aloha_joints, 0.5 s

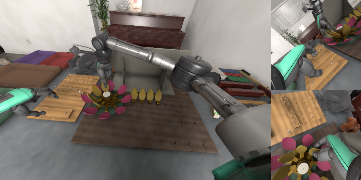R joints 96 16 -79 72 77 -88 46, 567 5 91, -46 -2 -89, 88 16 -45, 0, tips 14 40 124, 21 53 125, 7 53 125, -10 43 56, -22 41 51. L joints 107 94 -107 127 97 -19 -16, 491 239 96, 33 -26 -91, -71 57 -42, 58, tips 15 -10 124, 24 -84 125, 6 -83 126, -10 -41 66, -21 -39 60. Torso joints 182. Base. Camera 173 -26 429, 66 -25 -70, -29 -95 6
[1.863, 1.644, -1.866, 2.214, 1.685, -0.339, -0.278, 0.61, 0.015, -0.010, 0.124, 0.024, -0.084, 0.125, 0.006, -0.083, 0.126, -0.010, -0.041, 0.066, -0.021, -0.039, 0.060, 1.679, 0.279, -1.374, 1.256, 1.345, -1.539, 0.806, 0.00, 0.014, 0.040, 0.124, 0.021, 0.053, 0.125, 0.007, 0.053, 0.125, -0.010, 0.043, 0.056, -0.022, 0.041, 0.051, 0.182, 0.000, 0.000, 0.000]

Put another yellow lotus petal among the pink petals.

[1.863, 1.644, -1.866, 2.214, 1.686, -0.339, -0.278, 0.61, 0.016, -0.010, 0.124, 0.024, -0.085, 0.125, 0.006, -0.084, 0.126, -0.010, -0.041, 0.066, -0.022, -0.040, 0.059, 1.673, 0.279, -1.377, 1.256, 1.341, -1.534, 0.806, 0.00, 0.013, 0.071, 0.108, 0.020, 0.037, 0.117, 0.005, 0.036, 0.116, -0.010, 0.043, 0.056, -0.022, 0.041, 0.051, 0.182, 0.000, 0.000, 0.000]
